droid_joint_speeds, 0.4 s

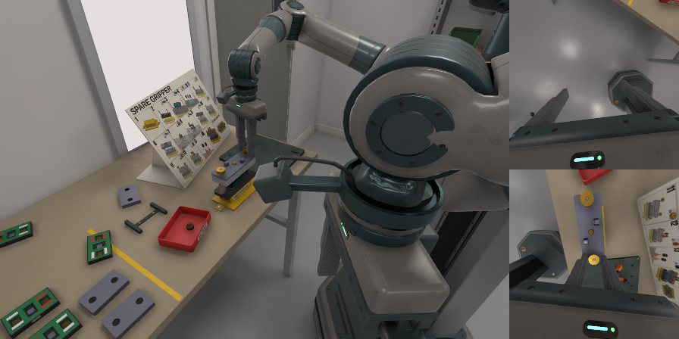R joints 113 36 -110 108 -74 79 28, 572 -169 137, 0 0 -100, 64 -77 0, 34. L joints -14 124 24 113 123 -83 32, 462 429 276, 0 0 -100, 0 -100 0, 128. Torso joints 605. Base. Camera 563 588 604, -2 -81 -59, -100 3 -1

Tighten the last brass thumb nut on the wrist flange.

[-0.12, 0.03, 0.17, -0.01, -0.06, 0.13, -1.96, 0.73, 0.00, 0.00, 0.00, 0.00, 0.00, 0.00, 0.00, 0.00, -0.001, 0.000, 0.000, 0.000]
